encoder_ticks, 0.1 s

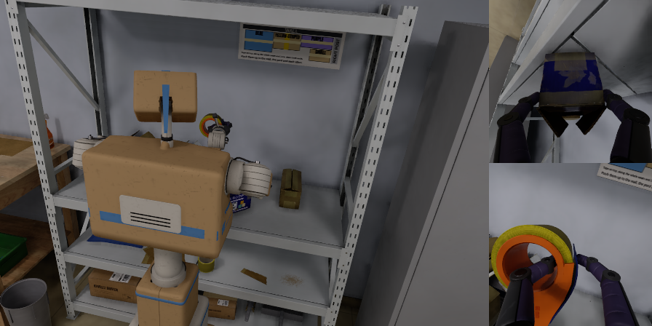R joints 57 1 -67 101 63 -64 75, 578 -32 426, 98 17 -4, 18 -95 25, 20, tips 0 -22 145, 0 14 146. L joints 71 25 -104 109 -24 -43 8, 422 21 92, 51 -49 -71, 70 71 1, 95, tips 0 57 146, 0 -54 147. Torso joints 606. Base. Camera -930 -400 976, 89 15 -43, 20 -98 7
2694,2064,1284,3201,2765,1325,2898,20,0,-22,145,0,14,146,2855,2338,866,3284,1771,1559,2142,95,0,57,146,0,-54,147,606,0,0,2048

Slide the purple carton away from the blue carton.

2695,2063,1285,3201,2767,1323,2897,5,0,5,133,0,-24,122,2879,2389,829,3306,1817,1675,2032,80,0,34,146,0,-20,144,606,0,0,2048
